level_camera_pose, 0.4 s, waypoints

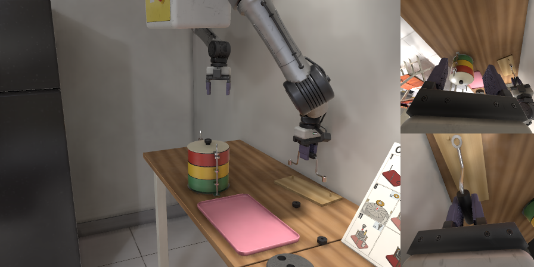R 371 432 1225, 0 100 0, -90 0 -43, 19. L 73 257 1534, -3 99 -14, 98 0 -22, 70. Base. Camera 562, 0 27 96, 100 1 0
R593608556500600500410500457019 L518564633497599486598500478070 B500500500

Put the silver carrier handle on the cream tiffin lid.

R559586555500600499406499465000
